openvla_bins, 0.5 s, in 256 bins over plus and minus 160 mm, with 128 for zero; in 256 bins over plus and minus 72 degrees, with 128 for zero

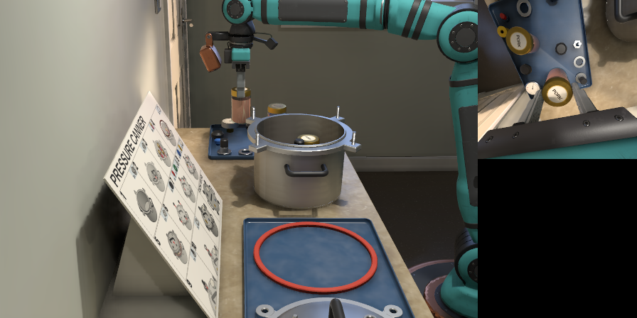R 6 -192 1468, 0 92 40, -2 40 -92, 54. Camera 1439, 0 -92 -40

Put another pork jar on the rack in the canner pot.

147 95 70 129 148 136 103
